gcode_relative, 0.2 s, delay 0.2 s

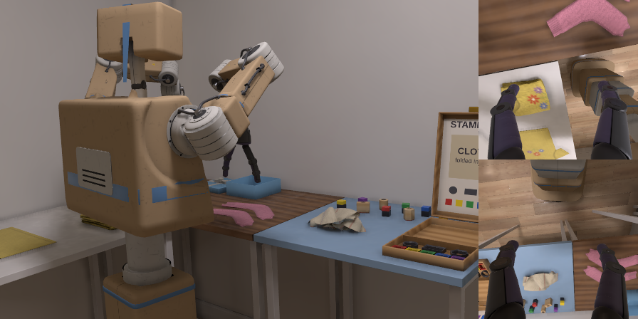R 347 14 221, 0 0 -100, 0 100 0, 126, tips 0 -74 146, 0 74 147. L 387 426 244, 0 0 -100, 0 -100 0, 126, tips 0 75 146, 0 -74 147. Base. Camera -637 -1179 521, 63 76 -16, 77 -64 -5

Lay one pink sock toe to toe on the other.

T1 G91 G1 X-0.5 Y0.1 Z0.1
T2 G91 G1 X-0.5 Y0.1 Z0.1
M100 (base) 26.8 32.6 -1.0
